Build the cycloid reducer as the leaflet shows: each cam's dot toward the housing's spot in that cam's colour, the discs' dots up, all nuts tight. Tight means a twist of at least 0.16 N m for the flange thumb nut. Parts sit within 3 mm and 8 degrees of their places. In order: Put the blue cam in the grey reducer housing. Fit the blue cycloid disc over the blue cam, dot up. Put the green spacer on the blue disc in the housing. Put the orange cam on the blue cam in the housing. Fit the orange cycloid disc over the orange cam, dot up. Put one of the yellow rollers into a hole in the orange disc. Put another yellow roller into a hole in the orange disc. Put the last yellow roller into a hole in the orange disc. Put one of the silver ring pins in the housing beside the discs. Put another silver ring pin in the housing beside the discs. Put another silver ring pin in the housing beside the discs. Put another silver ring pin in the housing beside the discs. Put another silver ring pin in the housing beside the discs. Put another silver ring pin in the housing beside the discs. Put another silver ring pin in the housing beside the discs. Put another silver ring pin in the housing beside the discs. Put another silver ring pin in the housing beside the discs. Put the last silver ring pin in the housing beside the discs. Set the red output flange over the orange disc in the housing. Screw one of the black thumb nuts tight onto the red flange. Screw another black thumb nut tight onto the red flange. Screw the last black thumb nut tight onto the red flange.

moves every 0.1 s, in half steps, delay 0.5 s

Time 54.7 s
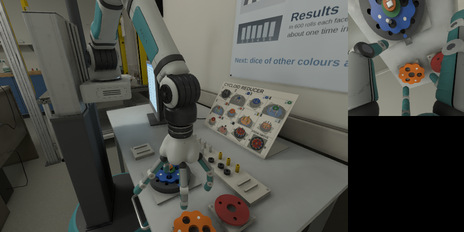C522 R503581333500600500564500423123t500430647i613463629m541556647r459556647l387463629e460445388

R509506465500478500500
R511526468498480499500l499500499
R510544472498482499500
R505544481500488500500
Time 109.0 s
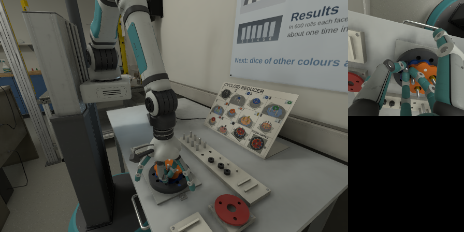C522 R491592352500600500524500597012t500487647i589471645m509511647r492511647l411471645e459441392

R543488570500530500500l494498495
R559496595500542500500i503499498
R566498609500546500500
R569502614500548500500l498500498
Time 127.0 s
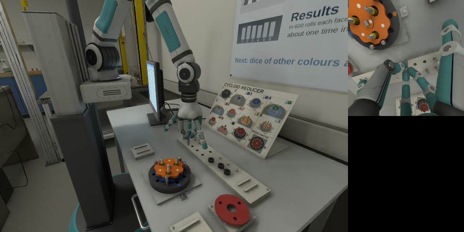C522 R511578390500600500569500572006t500489646i602467638m506509646r493509647l398467638e464429419

R486522459498492501500i499500500l503501501
R496514484498496501500
R499504498l503501501
Ri498501501l504501502
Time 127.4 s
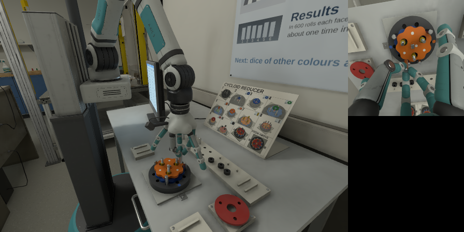C522 R502578361500600501553499585006t500489646i595469643m506509646r493509647l404469642e459432404

R498498501498500499500
hold
R499498502
hold
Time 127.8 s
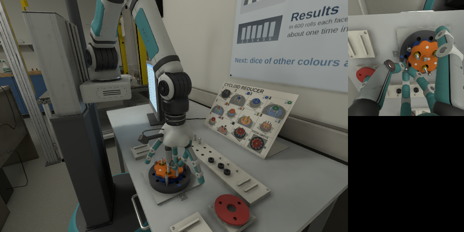C522 R499582353500600501548500588006t500489646i593470644m506509646r493509647l408470644e459437397

hold
hold
R499498504
hold
hold
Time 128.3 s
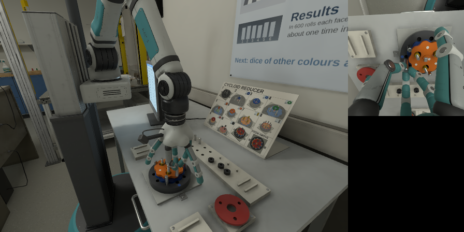C522 R499582353500600500548500588006t500489646i591471644m506509646r493509647l411471645e459437397

hold
R500506500
R502514501
R502522501
R500528500
R498526501
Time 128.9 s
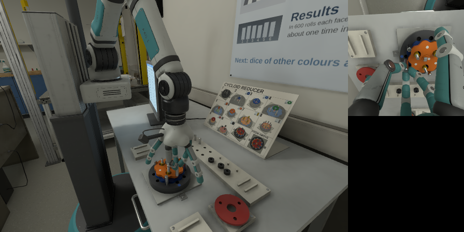C522 R499582353500600500548500588006t500489646i591471645m506509646r493509647l411471645e459437398

R497520503
R499512502i499500500m488486489r512483487
R499506502
hold
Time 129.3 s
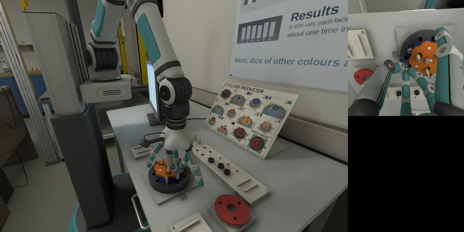C522 R500586353500600500548500588006t500489646i591471645m506509646r493509647l411471645e461439396

Ri499500500m489486489
R498498501
hold
R498500501t500515491m491489492r510487491
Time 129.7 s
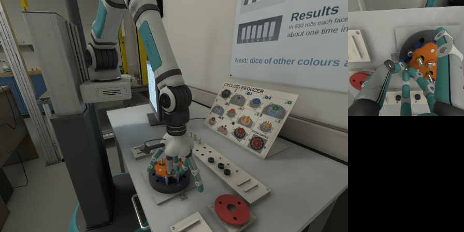C522 R500590353500600500548500588006t500489646i591471645m506509646r493509647l411471645e463442394

R499504502t500505497m497496497r503495497
R499508502t500499500m500501500r500501500
R499506502
Rm500501500r500501500
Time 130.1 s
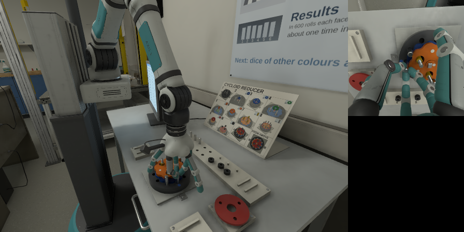C522 R500591353500600500548500588006t500489646i589471645m506509646r493509647l411471645e463442394

Rt500500499m501501499r500501499
R498496501t500498499m502503500r499502499
R498484501t500493500i508497496m505507500r496506499l492497496
R499468502t500490500i516495491m507509500r495507499l487496492
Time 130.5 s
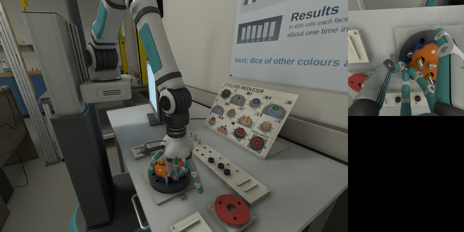C522 R500592353500600500548500588009t500487647i589471645m507510647r492510647l411471645e463443393

R502454507500504500500t500494500i516495491m504505500r496505500l487496492
R506452518500510500500t500498500i514496490l487496491
R520468549500528500500i509497492l489496492
R533488579502548501500i504499496l491497493
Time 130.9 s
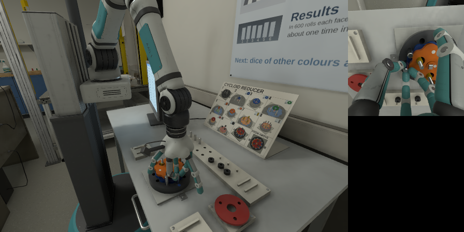C522 R500592354500600500548500588012t500486646i589471645m508511646r492511647l411471645e463443393

R545496601500562500500l493498494
R548498612500570500500i504499496
R548498614501572498500
R548500612501570498500
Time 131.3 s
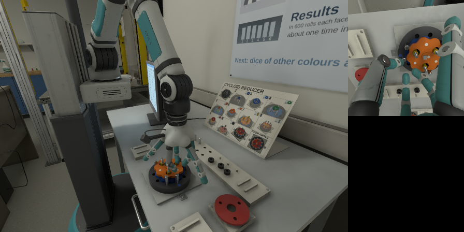C522 R501583356500600499554500584027t500479646i607465634m513517646r487517646l396466636e460437398

R548500612502570499500
R548500612502570499500
R546508608502568499500
R543526603502564499500
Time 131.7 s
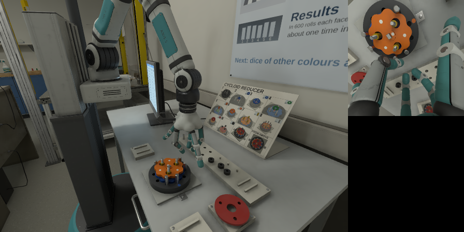C522 R511582379499600499587501550026t500479646i606466635m513517646r487517646l388464630e465434409

R534536582502552499500
R522532547501532498500
R509522519501514498500
hold
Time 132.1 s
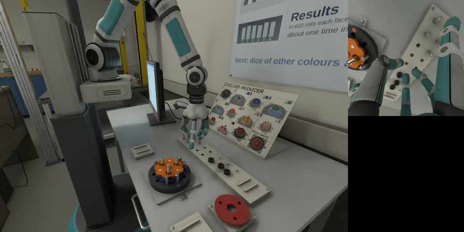C522 R522582404500600499600500499026t500479646i606466635m513517646r487517646l387464629e471433422

R500500500
hold
hold
hold
